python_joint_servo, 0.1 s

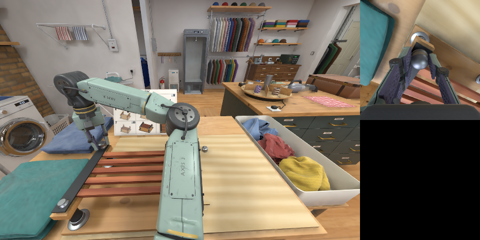R joints 28 110 -76 89 -69 104 -129, 710 171 163, -1 0 -100, 25 -97 0, 30. Torso joints 618. Base. Camera 241 -28 510, 81 -26 -52, -31 -95 0
arm.servo_j([0.496, 1.925, -1.320, 1.545, -1.207, 1.820, -2.254])
arm.gripper.move(0.030)
torso.move(0.618)
base.move(0.000, 0.000, 0.000)

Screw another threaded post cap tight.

arm.servo_j([0.510, 1.972, -1.365, 1.550, -1.160, 1.770, -1.795])
arm.gripper.move(0.000)
